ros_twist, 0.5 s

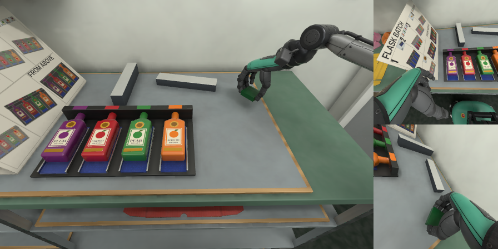R 629 -216 69, 0 3 -100, 78 63 2, 44, tips 15 17 124, 21 76 125, 4 76 126, -13 76 122, -28 73 110. L 307 386 213, -15 -47 -87, -88 -35 33, 59, tips 15 3 125, 15 -96 126, 6 -44 74, -10 -40 66, -21 -39 59. Base. Head -1 35. Camera 158 -2 394, 71 -2 -70, -2 -100 0

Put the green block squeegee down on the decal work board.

right_twist: {linear: {x: 0.005, y: -0.004, z: -0.058}, angular: {x: -0.01, y: 0.00, z: 0.01}}
right_gripper: {position: 0.029}
right_thumb: {thumb_x: 0.000, thumb_y: 0.000, thumb_z: 0.000}
right_index: {index_x: 0.000, index_y: 0.000, index_z: 0.000}
right_middle: {middle_x: 0.000, middle_y: 0.000, middle_z: 0.000}
right_ring: {ring_x: 0.000, ring_y: 0.000, ring_z: 0.000}
right_little: {little_x: 0.000, little_y: 0.000, little_z: 0.000}
left_twist: {linear: {x: 0.000, y: 0.000, z: 0.000}, angular: {x: 0.00, y: 0.00, z: 0.00}}
left_gripper: {position: 0.059}
left_thumb: {thumb_x: 0.000, thumb_y: 0.000, thumb_z: 0.000}
left_index: {index_x: 0.000, index_y: 0.000, index_z: 0.000}
left_middle: {middle_x: 0.000, middle_y: 0.000, middle_z: 0.000}
left_ring: {ring_x: 0.000, ring_y: 0.000, ring_z: 0.000}
left_little: {little_x: 0.000, little_y: 0.000, little_z: 0.000}
cmd_vel: {linear: {x: 0.000, y: 0.000}, angular: {z: 0.000}}
head: {pan: 0.00, tilt: 0.00}
